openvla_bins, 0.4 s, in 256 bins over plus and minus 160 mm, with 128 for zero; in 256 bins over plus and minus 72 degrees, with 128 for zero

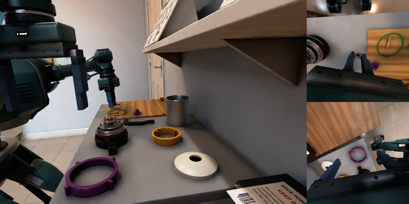R -179 1 296, 4 97 25, -100 2 6, 110. L -184 9 785, 12 97 23, 13 -25 96, 21. Base. Camera 286, -4 -97 -25

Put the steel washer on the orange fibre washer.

128 128 128 128 128 128 255 141 125 51 128 138 131 35 128 128 128
